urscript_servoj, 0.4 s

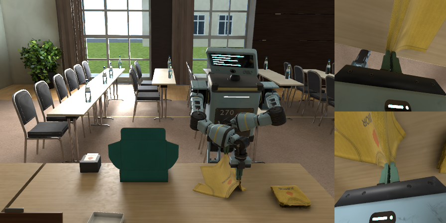R joints 90 10 -92 61 80 -80 -130, 556 -60 116, 0 -1 -100, -3 100 -1, 4. L joints 97 -5 -111 115 76 -73 124, 214 -65 115, -1 0 -100, 2 -100 0, 4. Torso joints 497. Base. Camera 2015 -467 941, -96 0 -29, 0 100 1
servoj([1.5624, 0.1704, -1.6052, 1.0610, 1.3991, -1.4000, -2.2617]) # right
rq_move(246) # right
servoj([1.6986, -0.0828, -1.9448, 2.0042, 1.3329, -1.2783, 2.1626]) # left
rq_move(245) # left
set_torso([0.497])
set_base([0.000, 0.000, 0.0000])

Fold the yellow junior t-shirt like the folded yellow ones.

servoj([1.6281, 0.1898, -1.6099, 1.1095, 1.4483, -1.4390, -2.2427]) # right
rq_move(255) # right
servoj([1.7537, -0.0711, -1.8755, 2.0423, 1.4035, -1.3179, 2.1647]) # left
rq_move(255) # left
